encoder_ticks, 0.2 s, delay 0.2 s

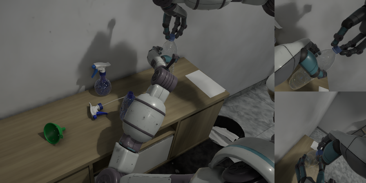R joints 161 17 -112 84 -77 115 -38, 764 -69 333, 1 1 -100, 5 -100 -1, 22, tips 22 37 153, 34 79 154, 9 81 154. L joints 77 29 -39 124 22 -59 112, 763 -64 227, 33 -91 -26, -94 -34 0, 75, tips 22 -8 153, 30 -103 155, 6 -103 155. Torso joints 305. Camera 30 639 889, 59 -44 -68, -54 -84 7
3876,2239,775,3002,1174,3356,1618,22,22,37,153,34,79,154,9,81,154,2925,2373,1603,3454,2296,1379,3326,75,22,-8,153,30,-103,155,6,-103,155,305

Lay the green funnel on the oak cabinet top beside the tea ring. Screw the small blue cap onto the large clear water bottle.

3903,2196,699,2945,1281,3357,1707,7,23,57,147,32,69,151,9,70,150,2924,2372,1602,3453,2293,1381,3326,60,23,-42,149,30,-82,152,6,-91,153,306
